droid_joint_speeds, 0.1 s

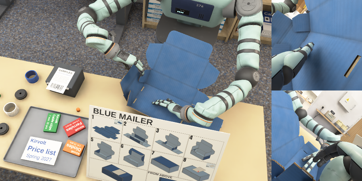R joints 68 58 -23 99 136 -88 -7, 542 -129 907, -5 32 -95, 15 94 31, 45, tips 13 11 104, 18 68 106, 4 68 106. L joints 77 31 -34 63 127 -104 -41, 610 54 760, 2 -14 -99, 33 94 -12, 24, tips 47 -88 62, 22 -120 82, 4 -128 86. Torso joints 105. Base. Camera 1126 70 1717, -51 -17 -84, -34 94 2

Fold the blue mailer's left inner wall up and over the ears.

[0.56, -0.16, -0.48, -0.44, 0.22, -0.40, 0.38, 0.46, 0.000, 0.000, 0.000, 0.000, 0.000, 0.000, 0.000, 0.000, 0.000, 0.00, 0.00, 0.00, 0.00, 0.00, 0.00, 0.00, 0.89, 0.000, 0.000, 0.000, 0.000, -0.011, -0.006, 0.000, 0.000, 0.000, 0.000, 0.000, 0.000, 0.00]
